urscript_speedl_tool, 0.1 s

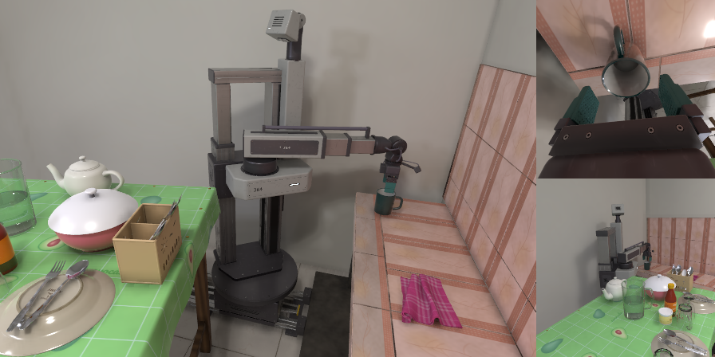R 545 593 1267, 0 100 0, -26 0 -97, 94. Base. Camera 729, 1 41 91, 100 -3 0

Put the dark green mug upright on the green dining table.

speedl(in_tool([0.001, 0.000, 0.036, 0.00, 0.00, 0.00]), a=5)
rq_move(0)
set_base([0.000, 0.000, 0.00])
